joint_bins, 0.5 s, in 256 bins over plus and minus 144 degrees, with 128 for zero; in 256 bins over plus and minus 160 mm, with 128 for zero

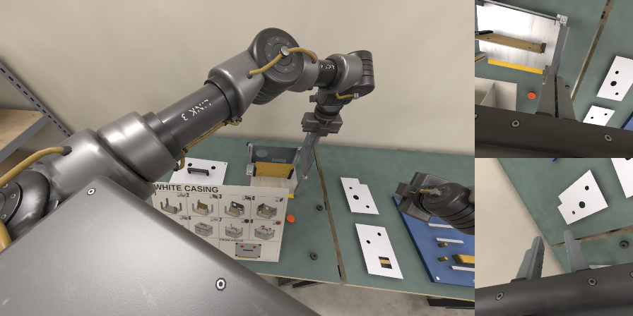R joints 103 39 -121 121 -55 -44 75, 583 -260 255, 67 0 -74, -74 0 -67, 29. L joints 100 -12 -125 44 -69 33 -6, 647 24 254, 2 0 -100, 41 -91 1, 1. Torso joints 893. Base. Camera 117 37 733, 54 31 -78, 49 -87 0

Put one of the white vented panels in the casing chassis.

128 128 128 128 128 128 128 68 125 127 127 126 130 127 128 0 128 128 128 128
